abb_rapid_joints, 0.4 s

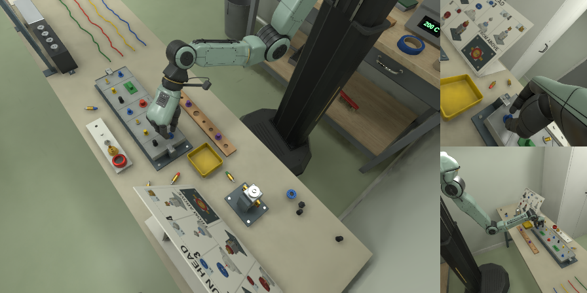R joints -1 18 91 21 -74 -32, 678 99 82, 4 3 -100, 84 55 5, 4, tips 19 39 149, 21 71 150, 8 54 76, -13 52 68. Torso joints 755. Camera 744 554 799, -24 -41 -88, -90 44 4
MoveAbsJ [-1.0,17.7,90.6,20.9,-73.9,-31.7], vmax, fine, tool0;
g_MoveTo 4.3;
Set_thumb [18.7,39.0,148.6];
Set_index [21.4,71.0,150.2];
Set_middle [8.4,53.7,75.9];
Set_ring [-13.3,51.8,68.0];
Set_torso [754.9];

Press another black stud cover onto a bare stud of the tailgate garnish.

MoveAbsJ [-7.5,10.9,105.5,16.5,-79.8,-23.3], vmax, fine, tool0;
g_MoveTo 14.6;
Set_thumb [19.7,31.1,148.6];
Set_index [20.6,79.8,150.1];
Set_middle [8.5,50.0,85.3];
Set_ring [-13.2,48.5,78.8];
